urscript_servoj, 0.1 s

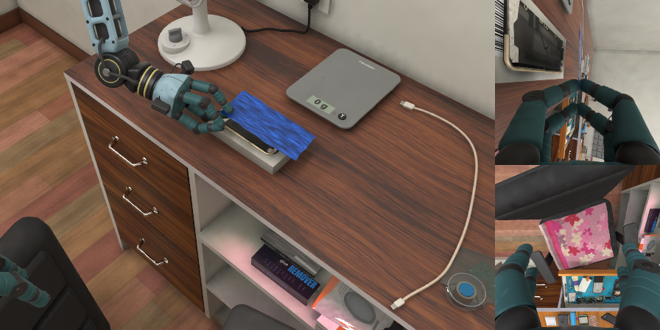R joints 105 -1 -80 49 -84 107 142, 533 12 306, 0 0 -100, 0 100 0, 112, tips 19 -66 131, 19 66 131, -19 66 131, -19 -66 131. L joints 36 111 -102 124 -62 -58 -25, 357 533 91, 91 32 -24, 23 8 97, 0, tips 19 8 129, 19 -4 128, -19 -5 128, -19 5 128. Torso joints 627. Camera 860 32 786, -43 49 -76, 75 67 1
servoj([1.8359, -0.0195, -1.4009, 0.8589, -1.4706, 1.8664, 2.4870]) # right
rq_move(0) # right
set_thumb([0.019, -0.066, 0.131]) # right
set_index([0.019, 0.066, 0.131]) # right
set_middle([-0.019, 0.066, 0.131]) # right
set_ring([-0.019, -0.066, 0.131]) # right
servoj([0.6309, 1.9447, -1.7730, 2.1673, -1.0770, -1.0125, -0.4345]) # left
rq_move(255) # left
set_thumb([0.019, 0.008, 0.129]) # left
set_index([0.019, -0.004, 0.128]) # left
set_middle([-0.019, -0.005, 0.128]) # left
set_ring([-0.019, 0.005, 0.128]) # left
set_torso([0.627])

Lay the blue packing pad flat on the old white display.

servoj([0.5974, 1.9732, -1.8134, 2.1165, -1.2335, -1.0161, -0.2975]) # left
set_thumb([0.019, -0.009, 0.120]) # left
set_index([0.019, 0.021, 0.111]) # left
set_middle([-0.019, 0.021, 0.111]) # left
set_ring([-0.019, -0.020, 0.111]) # left
